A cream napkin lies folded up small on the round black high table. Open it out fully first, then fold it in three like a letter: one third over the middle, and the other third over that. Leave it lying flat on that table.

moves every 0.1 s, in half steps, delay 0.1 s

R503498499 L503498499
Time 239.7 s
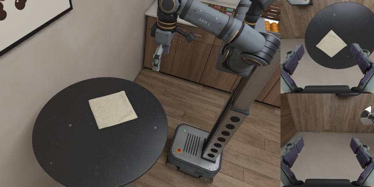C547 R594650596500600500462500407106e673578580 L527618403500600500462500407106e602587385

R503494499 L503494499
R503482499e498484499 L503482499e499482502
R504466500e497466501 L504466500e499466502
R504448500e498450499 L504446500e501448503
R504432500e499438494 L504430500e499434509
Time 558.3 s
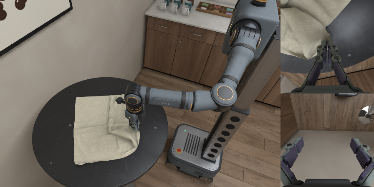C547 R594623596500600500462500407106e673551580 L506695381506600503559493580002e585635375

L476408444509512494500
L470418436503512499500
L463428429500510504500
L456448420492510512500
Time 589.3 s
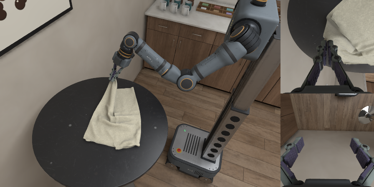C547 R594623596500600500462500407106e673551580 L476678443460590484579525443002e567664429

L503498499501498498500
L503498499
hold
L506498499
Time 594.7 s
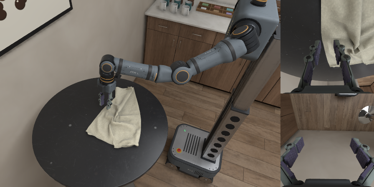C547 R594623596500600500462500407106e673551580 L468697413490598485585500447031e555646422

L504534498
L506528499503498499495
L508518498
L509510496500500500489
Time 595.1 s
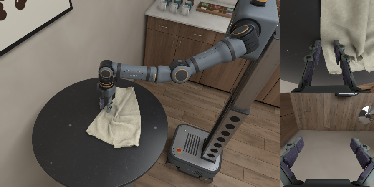C547 R594623596500600500462500407106e673551580 L468701413492599487585500448029e554645423

L509502496
L510502495500500500490
L510502495500500500490
L510502495500500500493
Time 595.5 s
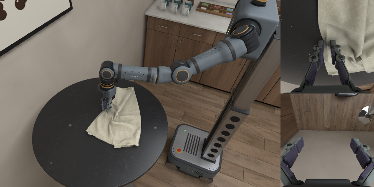C547 R594623596500600500462500407106e673551580 L469702412492599487585500448010e555647422

L512502493
L512502493500500500495
L513502494
L510500495
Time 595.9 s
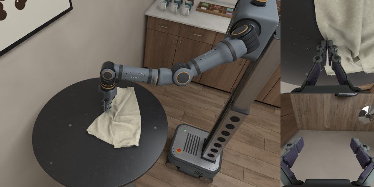C547 R594623596500600500462500407106e673551580 L470702411492599487585500448002e556648421

L509502496
hold
hold
hold
L507482497501494498500
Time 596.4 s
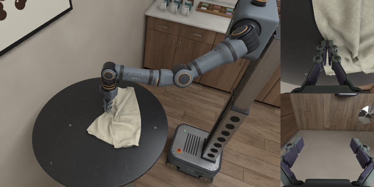C547 R594623596500600500462500407106e673551580 L471702411491599487585500448002e557649420

L509462494501490498500
L514438493504480500500
L522422488508472503500
L537420486511464505500
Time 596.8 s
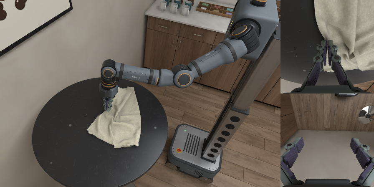C547 R594623596500600500462500407106e673551580 L472696410492599488589501454002e558649418

L551422480515458507500
L566432478515452510500
L572444477515452510500
L560464484510464506500
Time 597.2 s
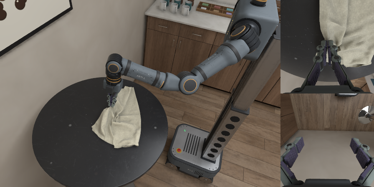C547 R594623596500600500462500407106e673551580 L479685407489599492597509476002e564651406

L540480490
hold
hold
hold
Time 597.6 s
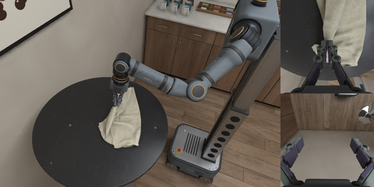C547 R594623596500600500462500407106e673551580 L484683406489599494598510485002e568651400

hold
hold
L506496499
L518498495503494502500
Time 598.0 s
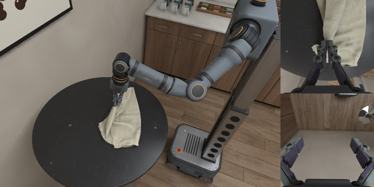C547 R594623596500600500462500407106e673551580 L484683406489599494598510485002e568651400

L538504489505482503500
L557512485506472506500
L572520480506466506500
L576528482506466506500
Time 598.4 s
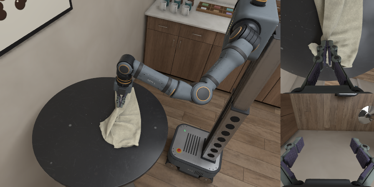C547 R594623596500600500462500407106e673551580 L489684405487599494599513494002e572650394

L574538485502470504500
L563546491501476503500
L550552496499482502500
L537554498499486502500
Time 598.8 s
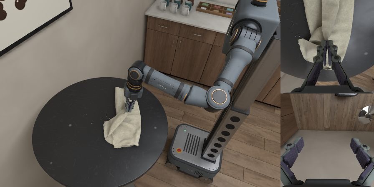C547 R595623596500600500462500407106e673551580 L499690402485599493598516509002e583643380

L527552498498490503500
L520542499
L514526497
hold
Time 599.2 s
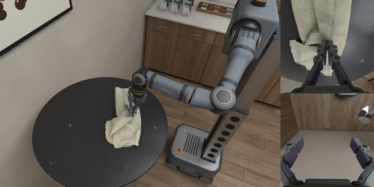C547 R594623596500600500462500407106e673551580 L502698402484598491598517514002e587640376

hold
L504500500
hold
hold
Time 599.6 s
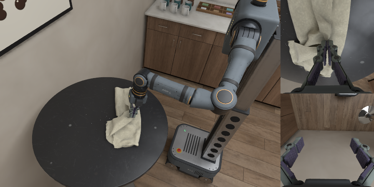C547 R594623596500600500462500407106e673551580 L503699402484598491598517514002e587640376

L507498500498500499510
L512496500499500497518
L516496501500500496500
L518492502502500494521
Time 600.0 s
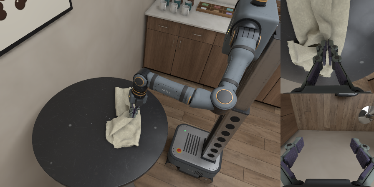C547 R594623596500600500462500407106e673551580 L504699402485598491598516514010e587640376

L514478500504500491500
L509462494507502485509
L500448478509506482500
L493444460510510480512
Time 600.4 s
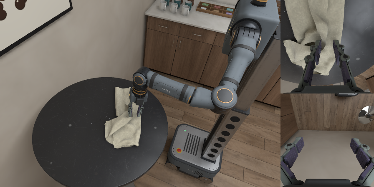C547 R594623596500600500462500407106e673551580 L505695401491599494599510514031e586638376

L484452433509516482500
L479468411509522487515
L475490398506524490500
L475510391503526495513
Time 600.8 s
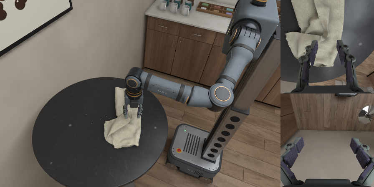C547 R594623596500600500462500407106e673551580 L502689392499600499600502506051e583637377

L475528394501524498500
L478540401500522500500
L486534429
L494522458
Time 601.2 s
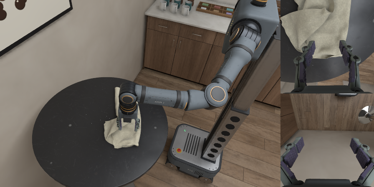C547 R594623596500600500462500407106e673551580 L497694375501600501600500493060e578640381

L499510483
hold
hold
hold
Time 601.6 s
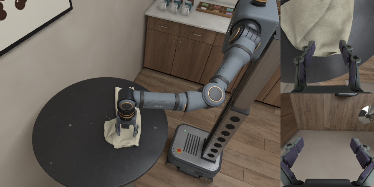C547 R594623596500600500462500407106e673551580 L497695373500600500600500491060e578641382

hold
hold
L503498502
L505496503
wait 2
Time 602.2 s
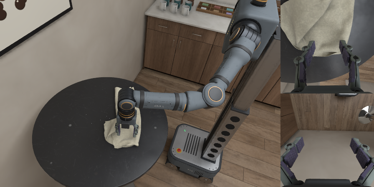C547 R594623596500600500462500407106e673551580 L497696373500600500600500492060e578641382

hold
hold
L501518503
L500538504
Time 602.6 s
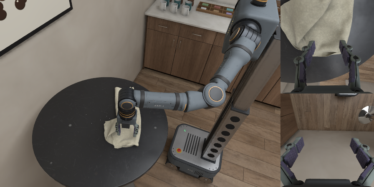C547 R594623596500600500462500407106e673551580 L497695373500600500600500492060e578641382

L500548504
L501544503
L504528500500498500500
L510514495500492500500
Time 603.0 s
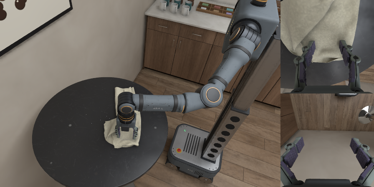C547 R594623596500600500462500407106e673551580 L496703373500600500600500492060e577644384

L518504487500486500500
L524504482500478500500
L527504477500472500500
L531504474500470500500
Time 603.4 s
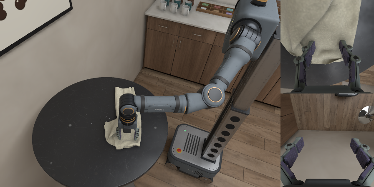C547 R595623596500600500462500407106e673551580 L498703372500600500600500499060e578643383

L531504474500470500500
L530504476500474500500
L525504480501478498500
L519504486499484497500
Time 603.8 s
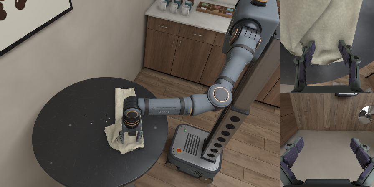C547 R594623596500600500462500407106e673551580 L502703368499600500599501513060e582639378

hold
hold
hold
hold
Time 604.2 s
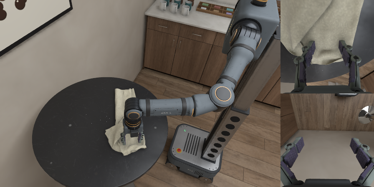C547 R594623596500600500462500407106e673551580 L503703367500600500598500518060e584638377

hold
L501476498500504500497
L494452501498510499492
L480438509496522500500
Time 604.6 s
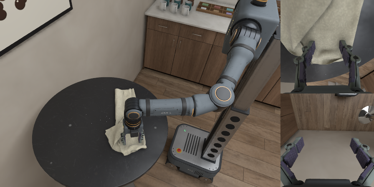C547 R594623596500600500462500407106e673551580 L503701367500600499599500517059e583637376

L469442516494536498500
L460454522491544499500
L453464525490550501495
L451470525490552501500
